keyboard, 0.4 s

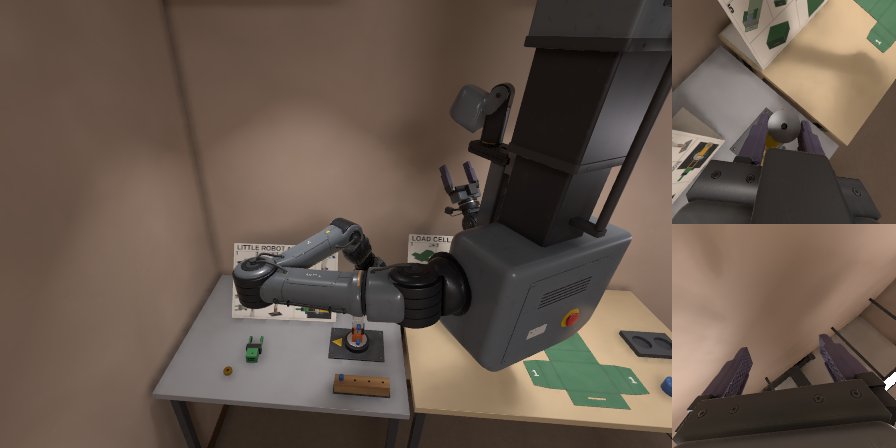R 422 417 1127, -27 -73 63, -92 0 -40, 94. L 162 733 859, 47 86 22, 44 -1 -90, 43. Base. Camera 1017, 0 50 87, 100 -1 0

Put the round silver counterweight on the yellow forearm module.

L> f10 s1 x10
